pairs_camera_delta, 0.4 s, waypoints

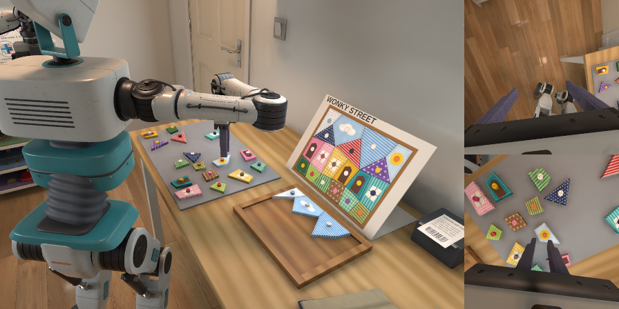R -26 -12 1184, 1 86 51, 16 -50 85, 30. L -686 -252 1202, 0 85 52, 93 -19 32, 128. Base. Camera 1451, 0 -86 -52

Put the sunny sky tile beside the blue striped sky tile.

R: position x=-10 y=+11 z=+18 rotation rx=+0.7 ry=-5.6 rz=-3.1 | L: position x=+0 y=+0 z=-1 rotation rx=-0.2 ry=+0.9 rz=+0.0 | base forward=+0 left=+0 turn_left=+0.0
